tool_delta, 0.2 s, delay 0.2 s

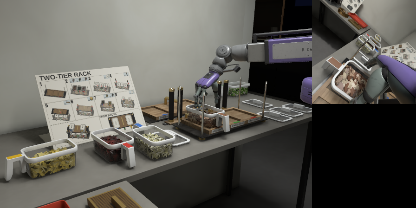R 223 347 1259, 1 100 1, -81 1 -58, 93, tips 15 -9 122, 24 103 119, 7 105 123, -9 33 82, -19 33 73. Base. Camera 1274, 0 27 96, 100 0 0

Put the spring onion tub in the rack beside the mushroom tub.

R493490454500503528480t500511500i500486504m500484500r501499496l501499498 B500500500
